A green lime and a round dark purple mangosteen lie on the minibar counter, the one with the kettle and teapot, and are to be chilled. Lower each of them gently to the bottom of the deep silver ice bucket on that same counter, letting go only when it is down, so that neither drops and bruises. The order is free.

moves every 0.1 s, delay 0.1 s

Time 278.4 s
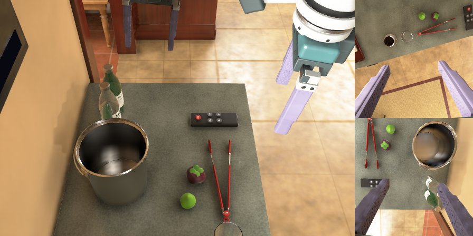C550 R486625407491599491400492502080e517565462 L538597338494599508519493598080e592553315

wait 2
Re501507499
Re502512499
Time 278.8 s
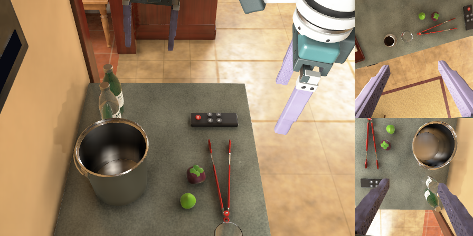C550 R486625407491599491400491503080e517566462 L538597338494599508519493598080e592553315

Re502514498
Re502515497
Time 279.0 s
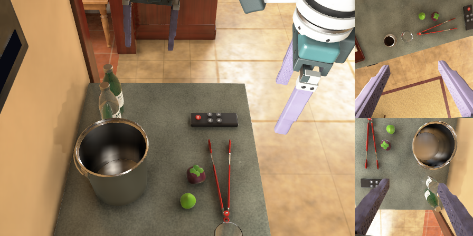C550 R486625407491599491400492503080e517568461 L538597338494599508519493598080e592553315

Re503518496
R501501500498500500500e505514500
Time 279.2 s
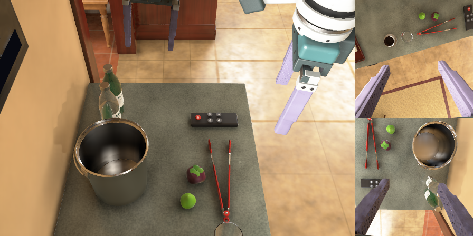C550 R486625407491599491400492502080e518572461 L538597338494599508518493598080e592553315

R504501499495499500500
R506502498492499500500
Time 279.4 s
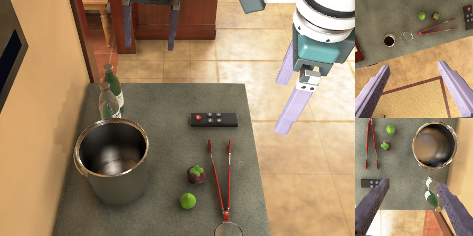C550 R487625407492599488400492502080e519573462 L538597338494599508519493598080e592553315

R508502496489498499500
R509502495487498499500
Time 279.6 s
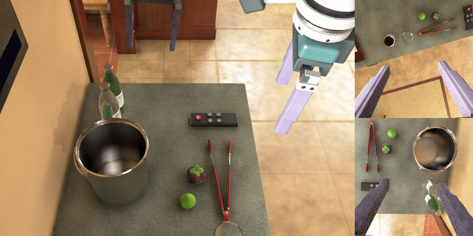C550 R488626406492598481400492502080e521571465 L538597338494599508519493598080e592553315

R511502495485497499500
R513503495483497499500
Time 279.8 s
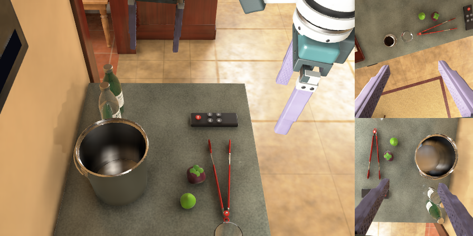C550 R490626405493596473400493501080e526575469 L538597338494599508519493598080e592553315

R514503495481497498500
R515503495481497498500
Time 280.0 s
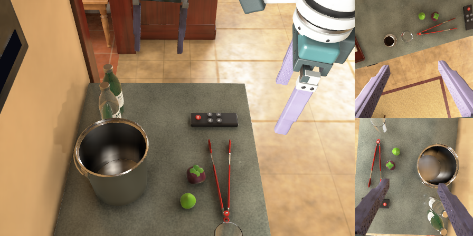C550 R493626404494592461400494500080e533582471 L538597338494599508519493598080e592553315

R516503495481497498500
R517504493481497498500
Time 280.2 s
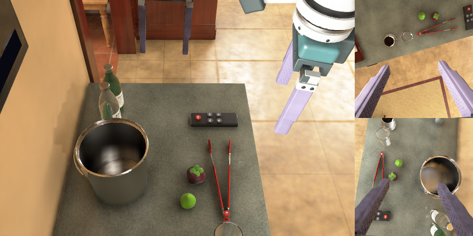C550 R496627403496585448400495498080e539587472 L538597338494599508519493598080e592553315

R519506491481495497500
R523506490482494497500
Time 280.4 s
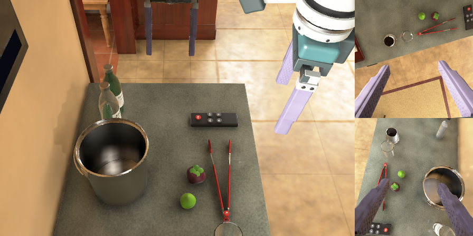C550 R500628401499577437400496497080e546592472 L538597338494599508519493598080e592553315

R526508489485493497500
R529509487488491496500
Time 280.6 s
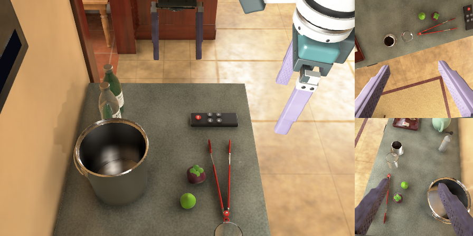C550 R505629399504569427400497492080e551595471 L538597338494599508518493598080e592553315

R525508488492492497500
R520507491495494498500
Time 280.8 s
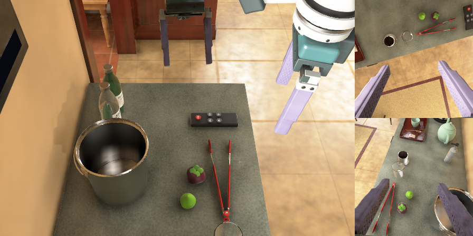C550 R510631396510563423401499486080e553597470 L538597338494599508518493598080e592553315

R512504495498496499500
R505502498499498499500
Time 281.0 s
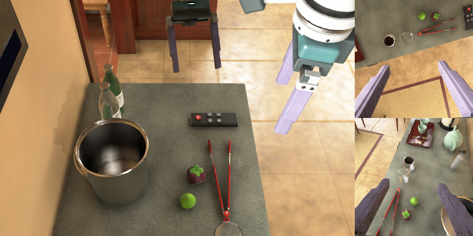C550 R514633395513560421402499483080e554597469 L538597338494599508519493598080e592553315

hold
R500500500
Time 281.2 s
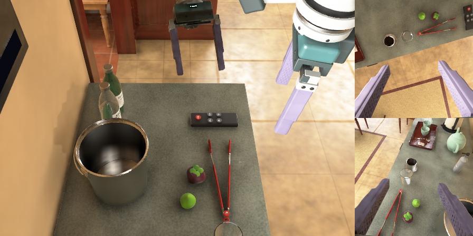C550 R515633395515560421402500482080e554597469 L538597338494599508519493598080e592553315

hold
R499501500 L500502500
